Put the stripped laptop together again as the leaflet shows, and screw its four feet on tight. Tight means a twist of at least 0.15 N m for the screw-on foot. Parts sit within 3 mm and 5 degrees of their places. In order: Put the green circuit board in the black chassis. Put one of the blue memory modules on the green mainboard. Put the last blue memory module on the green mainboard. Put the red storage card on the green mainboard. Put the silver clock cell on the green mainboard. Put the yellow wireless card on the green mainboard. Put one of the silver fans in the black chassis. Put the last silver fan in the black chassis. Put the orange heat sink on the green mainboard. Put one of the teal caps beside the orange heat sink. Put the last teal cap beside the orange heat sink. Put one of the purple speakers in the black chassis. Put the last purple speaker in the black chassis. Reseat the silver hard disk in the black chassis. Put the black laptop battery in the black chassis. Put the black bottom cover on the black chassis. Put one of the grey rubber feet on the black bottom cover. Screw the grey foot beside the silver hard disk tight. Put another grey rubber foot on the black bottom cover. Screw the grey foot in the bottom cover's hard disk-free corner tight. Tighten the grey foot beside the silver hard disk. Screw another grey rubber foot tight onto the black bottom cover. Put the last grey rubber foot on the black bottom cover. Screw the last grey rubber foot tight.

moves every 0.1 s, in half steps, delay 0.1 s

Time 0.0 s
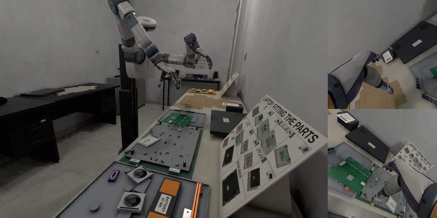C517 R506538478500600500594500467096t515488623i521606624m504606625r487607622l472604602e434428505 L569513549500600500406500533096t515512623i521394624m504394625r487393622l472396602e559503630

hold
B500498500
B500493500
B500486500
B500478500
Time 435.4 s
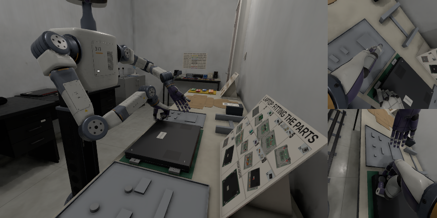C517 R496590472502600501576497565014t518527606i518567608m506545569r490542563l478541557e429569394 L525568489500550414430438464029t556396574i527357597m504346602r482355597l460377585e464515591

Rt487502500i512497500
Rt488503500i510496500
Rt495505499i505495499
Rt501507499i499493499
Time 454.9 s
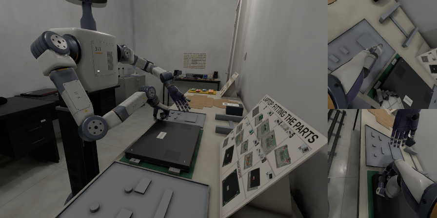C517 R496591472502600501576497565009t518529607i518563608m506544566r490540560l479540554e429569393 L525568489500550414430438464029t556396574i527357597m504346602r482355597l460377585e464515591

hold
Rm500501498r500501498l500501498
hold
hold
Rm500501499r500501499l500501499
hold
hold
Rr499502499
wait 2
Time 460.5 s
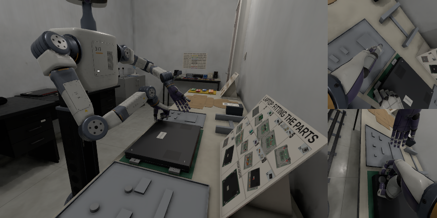C517 R496591472502600501576497565012t508528606i528565608m506545570r491541562l479541556e429569394 L525568489500550414430438464029t556396574i527357597m504346602r482355597l460377585e464515591

Rt498506500i501494499
Rt504508499i497492498
Rt505508499i495492498
Rt506506499i496495499
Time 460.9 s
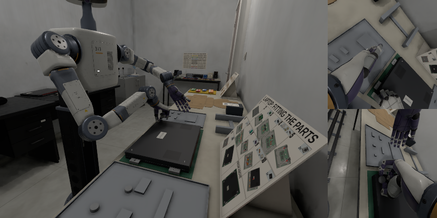C517 R496591472502600501576497565004t506533607i528558607m506545570r491541562l479541556e429569393 L525568489500550414430438464029t556396574i527357597m504346602r482355597l460377585e464514591

Rt506504498
Rt507504498i496497498
Rt508504497i496497497
Rt509504497i495497497
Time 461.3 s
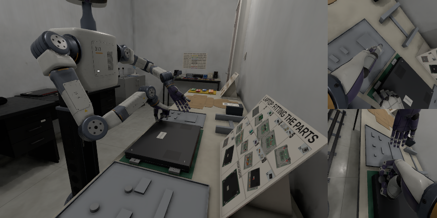C517 R496591472502600501576497565005t509532608i526560608m506545570r491541562l479541556e429569393 L525568489500550414430438464029t556396574i527357597m504346602r482355597l460377585e464514591

R500504503t509504496i495496497
Rt508504496i494495497
Rt507504497
hold
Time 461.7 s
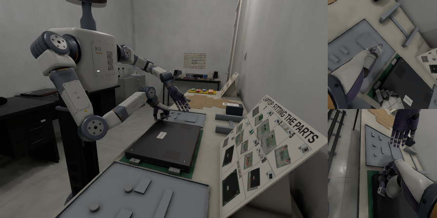C517 R496591472502600501576497565008t516531607i518563608m506545570r491541562l479541556e428569393 L524568489500550414430438464029t556396574i527357597m504346602r482355597l460377585e464515591

Rt503498499i499501500
Rt503497499i500504500
Rt501497499i499505500
Rt496498500i504503500
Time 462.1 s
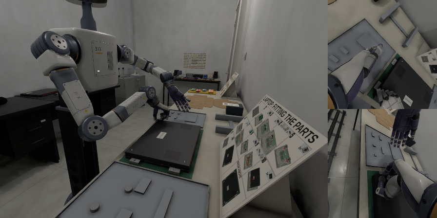C517 R496591472502600501576497565013t520528607i517566608m506545570r491541562l479541556e429569394 L525568489500550414430438464029t556396574i527357597m504346602r482355597l460377585e464515591

Rt490500500i509500500
Rt487502500i513496500
Rt489504500i509495500
Rt495505499i503494499
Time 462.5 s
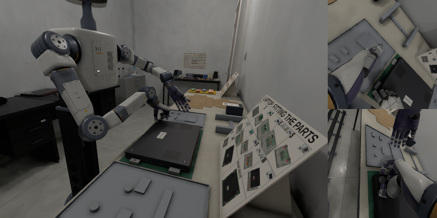C517 R496591472502600501576497565011t506529607i530564608m506545570r491541562l479541556e429569394 L525568489500550414430438464029t556396574i527357597m504346602r482355597l460377585e464514591

Rt502507499i498493498
Rt505508499i495492498
Rt506506499
hold
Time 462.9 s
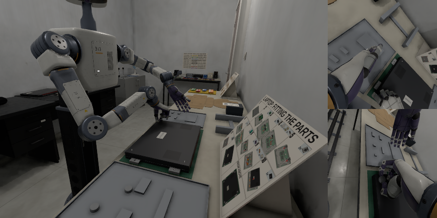C517 R496591472502600501576497565004t506533607i528558608m506545570r491541562l479541556e428569393 L525568489500550414430438464029t556396574i527357597m504346602r482355597l460377585e464514591

Rt507504498i497497498
Rt507504498i496497498
Rt509504497i495498497
Rt509504497i494497497
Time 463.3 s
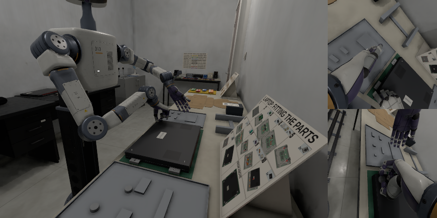C517 R496591472502600501576497565006t510532608i525561608m506545570r491541562l479541556e428569393 L524568489500550414430438464029t556396574i527357597m504346602r482355597l460377585e464514591

Rt508504497i494496497
Rt507504497
Rt507505497i498494498
Rt504498499i499500500
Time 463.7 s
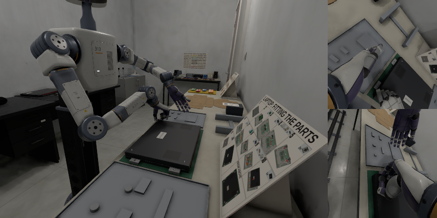C517 R496591472502600501576497565009t517530608i519563608m506545570r491541562l479541556e429569393 L524568489500550414430438464029t556396574i527357597m504346602r482355597l460377585e464515591

Rt503498499i499503500
Rt502497499i499505500
Rt498498499i501504500
Rt492499500i507501500
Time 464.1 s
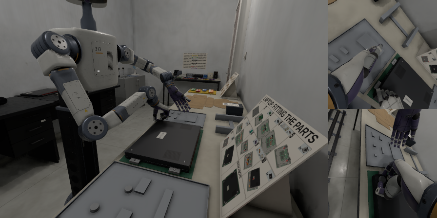C517 R496591472502600501576497565014t519527607i518567608m506545570r491541562l479541556e429569394 L525568489500550414430438464029t556396574i527357597m504346602r482355597l460377585e464515591

Rt487502500i511497500
Rt487503500i511495500
Rt493504500i506495500
Rt500506500i500494499
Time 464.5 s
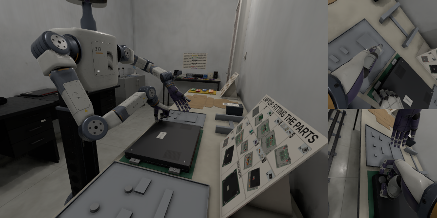C517 R496591472502600501576497565010t505530607i530563608m506545570r491541562l479541556e429569394 L525568489500550414430438464029t556396574i527357597m504346602r482355597l460377585e464514591

Rt504508499i496492498
Rt505508498i495492497
Rt506505498i497496498
Ri497497498
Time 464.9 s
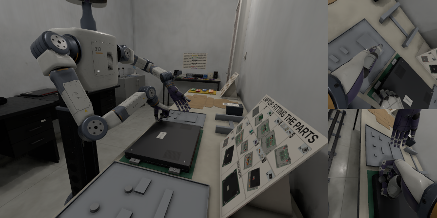C517 R496591472502600501576497565004t506533607i528558608m506545570r491541562l479541556e428569393 L525568489500550414430438464029t556396574i527357597m504346602r482355597l460377585e464514591

Rt507504498i496497498
Rt508504498i495497498
Rt509503497i495497498
Rt509504497i495496498
